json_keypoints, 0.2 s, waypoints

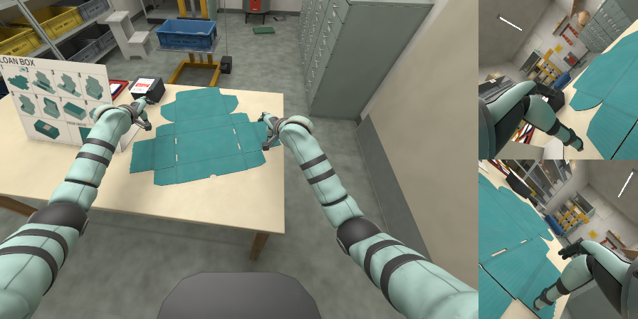R 639 -95 850, 32 10 -94, 90 28 34, 81, tips 13 -10 103, 18 89 104, 3 90 105. L 718 349 863, 44 -1 -90, -90 1 -44, 81, tips 13 10 103, 18 -89 104, 3 -90 105. Base. Head 0 45. Camera 154 1 1334, 59 0 -81, 0 -100 0
{"right": {"points": [600.7, -107.2, 963.0, 594.4, -109.0, 833.0, 684.6, -80.3, 867.2], "thumb": [12.7, -10.4, 103.3], "index": [17.8, 89.0, 104.3], "middle": [3.4, 89.5, 105.2]}, "left": {"points": [665.8, 350.0, 970.3, 673.3, 349.2, 840.4, 763.7, 348.5, 884.6], "thumb": [12.7, 10.4, 103.3], "index": [17.8, -89.1, 104.3], "middle": [3.4, -89.5, 105.2]}, "base": [0.0, 0.0, 0.000], "head": [-0.001, 0.781]}

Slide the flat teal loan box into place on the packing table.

{"right": {"points": [600.8, -107.8, 962.1, 594.5, -109.4, 832.2, 684.7, -80.8, 866.4], "thumb": [12.6, -10.2, 103.3], "middle": [3.4, 89.4, 105.3]}, "left": {"points": [669.5, 361.2, 962.4, 680.4, 360.6, 832.8, 769.6, 360.1, 879.3], "thumb": [12.8, 10.3, 103.3]}, "base": [0.0, 0.1, 0.000]}
